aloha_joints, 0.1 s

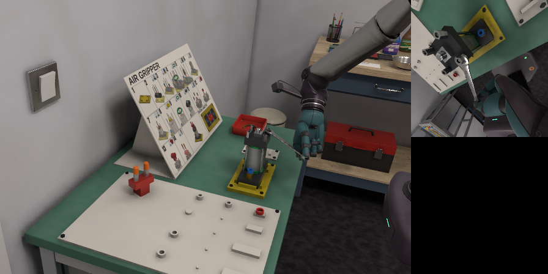R joints 29 23 -3 114 35 79 25, 364 -5 121, -22 97 -14, 11 -12 -99, 0, tips 15 41 124, 17 54 125, 6 45 63, -10 42 56, -22 42 51. Torso joints 633. Base. Camera 344 881 588, 27 -85 -46, -94 -33 6
[0.504, 0.396, -0.050, 1.990, 0.603, 1.378, 0.434, 0.00, 0.015, 0.041, 0.124, 0.017, 0.054, 0.125, 0.006, 0.045, 0.063, -0.010, 0.042, 0.056, -0.022, 0.042, 0.051, 0.633, 0.000, 0.000, 0.000]

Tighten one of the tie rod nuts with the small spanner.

[0.501, 0.392, -0.049, 1.998, 0.613, 1.369, 0.441, 0.00, 0.016, 0.054, 0.119, 0.019, 0.042, 0.120, 0.006, 0.045, 0.063, -0.011, 0.043, 0.056, -0.022, 0.042, 0.051, 0.633, 0.000, 0.000, 0.000]
